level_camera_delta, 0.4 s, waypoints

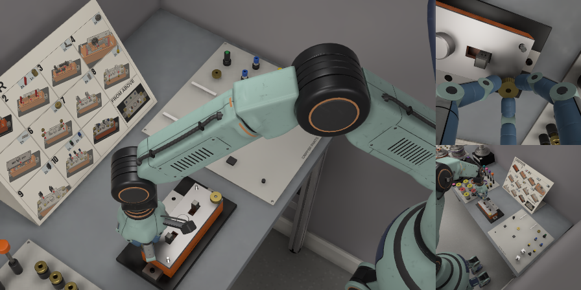R -137 1076 533, 0 100 1, -72 1 -70, 20, tips 0 -18 146, 16 8 146, -16 9 146. Base. Camera 1153, 0 81 58, 100 0 0

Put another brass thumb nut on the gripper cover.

R500500500499601501485t500509496i487494494m509494495 B500500500
